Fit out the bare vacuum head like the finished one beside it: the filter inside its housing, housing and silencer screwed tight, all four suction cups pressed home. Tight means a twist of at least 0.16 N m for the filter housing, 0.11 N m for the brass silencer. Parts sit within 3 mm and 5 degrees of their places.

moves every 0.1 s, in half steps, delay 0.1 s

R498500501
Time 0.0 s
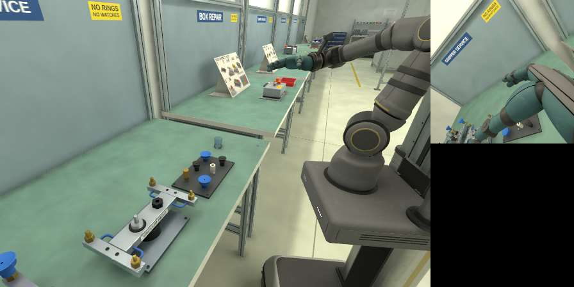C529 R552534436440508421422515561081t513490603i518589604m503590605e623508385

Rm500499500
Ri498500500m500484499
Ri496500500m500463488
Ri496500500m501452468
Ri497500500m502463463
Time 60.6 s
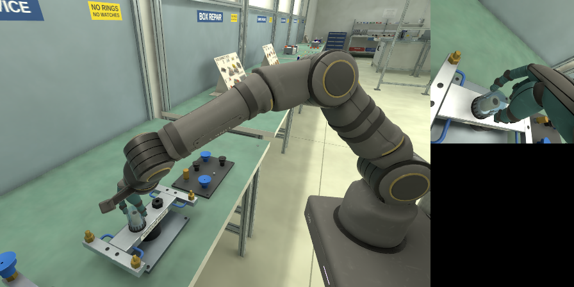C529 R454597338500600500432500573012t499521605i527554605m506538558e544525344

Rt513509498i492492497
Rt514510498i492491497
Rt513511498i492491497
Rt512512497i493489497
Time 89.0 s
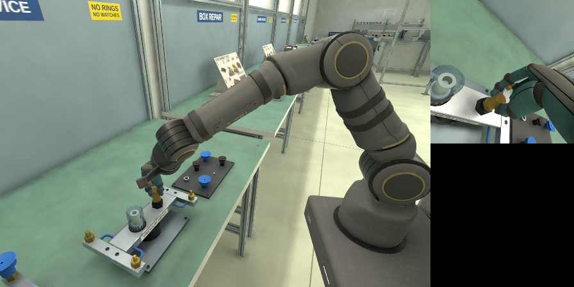C529 R461597354500600502430498571000t504531604i522547605m505538558e552518351

Rt509507498i496492497
Rt509508497i495492496
Rt510509496i495491496
Rt510510496i496490496
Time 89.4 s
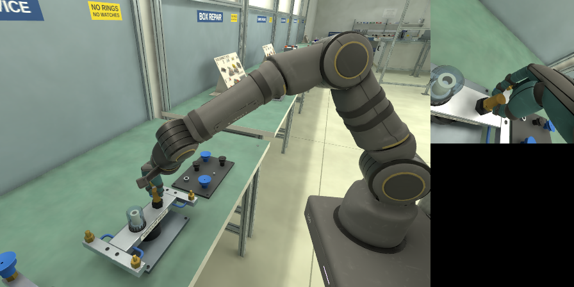C529 R462597354500600502430498571003t506528604i520549605m505538558e552518351

Ri497489496
Rt507512496
Rt503499500i498502500
Rt502496500i499505500
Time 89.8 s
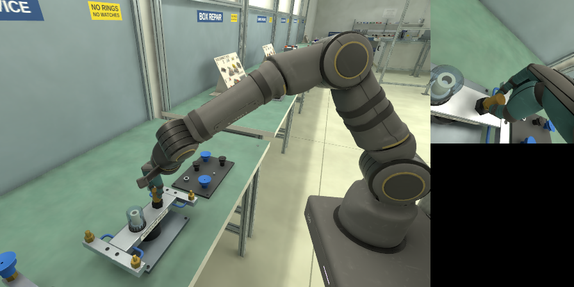C529 R462597354500600503430498571007t512525604i514551605m505538558e552518351

Rt501496500
Rt497497500i503503500
Rt491500500i508500500
Rt487504500i512496500
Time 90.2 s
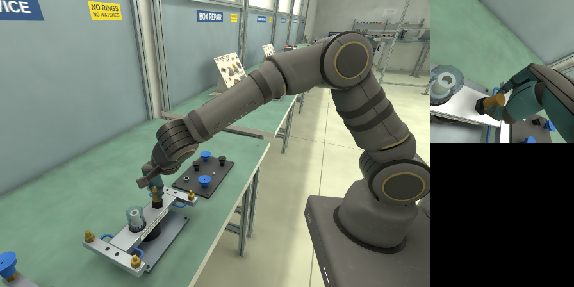C529 R462597354500600503430498571013t514522604i513556605m505538558e552518351

Rt488506500i511494500
Rt495508499i505493499
Rt504510499i498490498
Rt509512498i493488496
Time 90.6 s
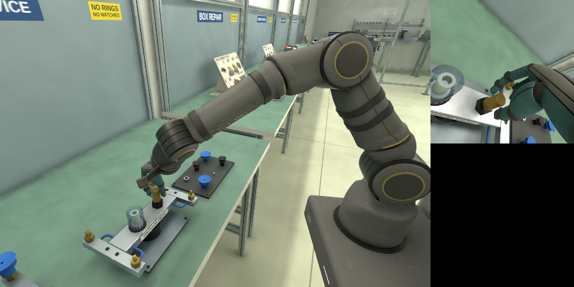C529 R462597354500600502430498571006t500526604i526551605m505538558e552518351

Rt511508499
hold
Ri496492497
Rt510508498i495492497
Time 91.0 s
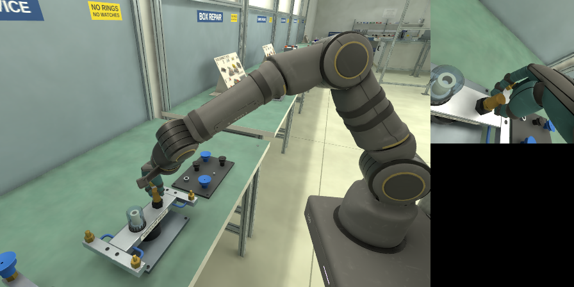C529 R462597354500600503430498571001t504529604i523547605m505538558e552518351

Rt511508497i495492496
Ri495491496
Rt510510496i495490496
Rt509512496
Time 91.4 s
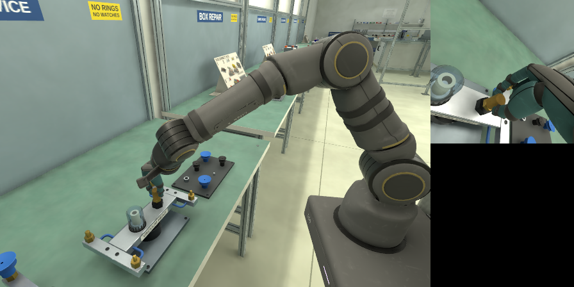C529 R462597354500600503430498571005t507527604i519550605m505538558e552518351

Rt509512496
Rt504500500i498501500
Rt503498500i499503500
Rt502496499i499505499
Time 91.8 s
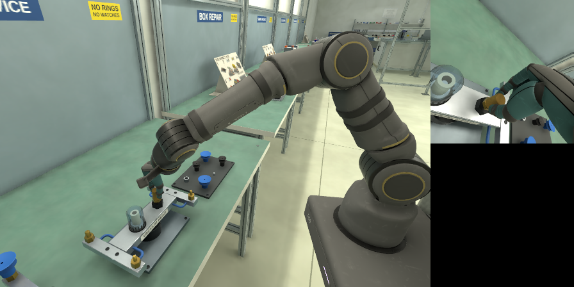C529 R462597355500600503430498571007t513525604i513552605m505538558e552518351

Rt499497499i501504499
Rt493498500i506502500
Rt488502500i510498500
Rt487506500i512494500
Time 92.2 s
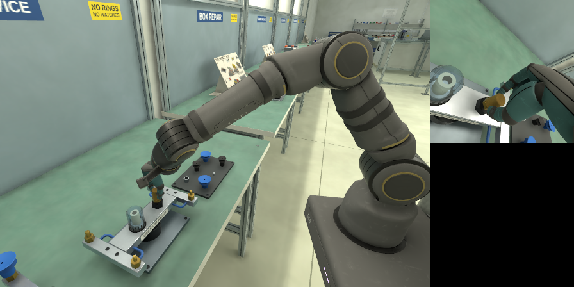C529 R462597354500600502430498571013t512521604i515556605m505538558e552518351

Rt492507500i507493500
Rt500509500i501491499
Rt507511498i495489497
Rt510512498i494488496
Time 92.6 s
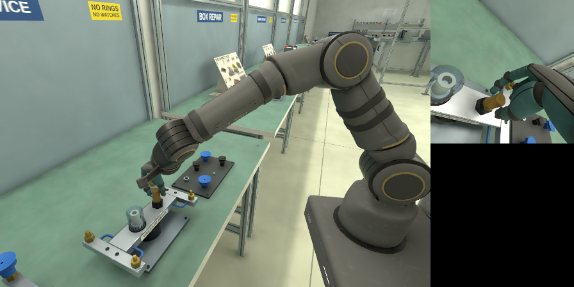C529 R462597354500600502430498571003t501528604i525549605m505538558e552518351

Rt510507499i495492497
hold
Rt510507498i495492497
Rt511508497i495492496
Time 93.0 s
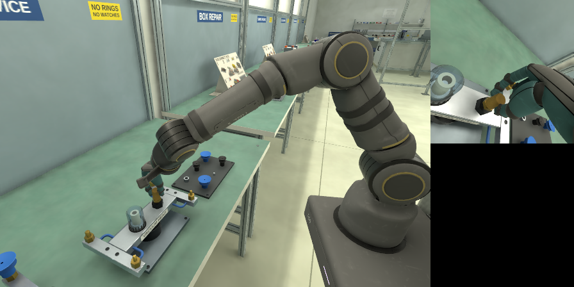C529 R462597354500600503430498571000t504530604i523547605m505538558e552518351

Ri495492496
Rt511510497i495491496
Rt510511496i495490496
Rt510512496
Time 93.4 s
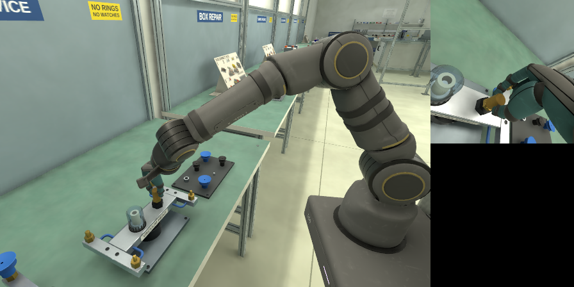C529 R462597354500600502430498571005t507527604i518550605m505538558e552518351

hold
Rt504499500i499502500
Rt502496500i499505500
Ri500505500
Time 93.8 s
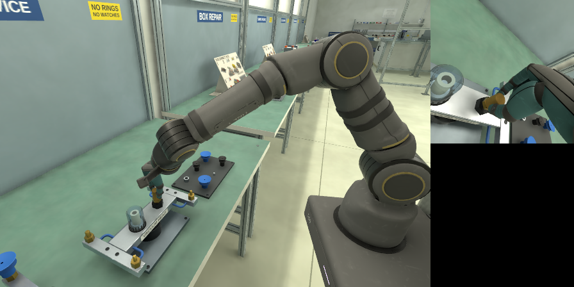C529 R462597355500600503430498571007t513525604i513552605m505538558e552518351

Rt496497500i504503500
Rt490501500i509499500
Rt486504500i512496500
Rt490507499i510494499
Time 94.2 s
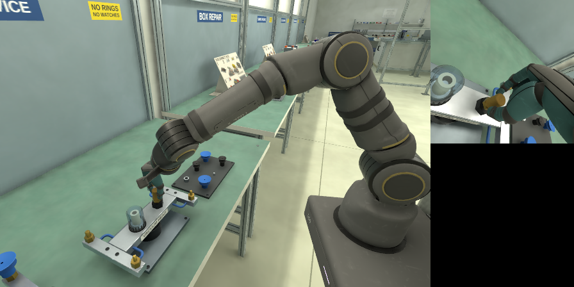C529 R462597354500600502430498571013t510521605i517556605m505538558e552518351

Rt497508499i504493499
Rt505510499i497490498
Rt509512498i493487497
Rt510508499i494491497
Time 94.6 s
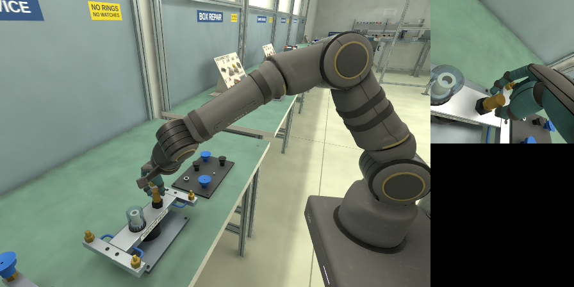C529 R462597354500600502430498571001t502529604i525548604m505538558e552518351

hold
Rt510507498
Ri496492496
Rt510509497i495492496
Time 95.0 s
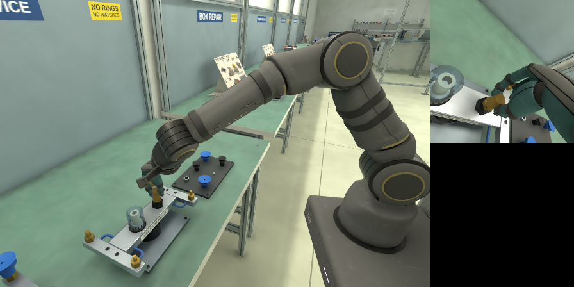C529 R462597354500600502430498571002t504529604i522548605m505538558e552518351

Rt511510497i495491496
Rt511510496i496490496
Rt510511496i497489496
R500500500
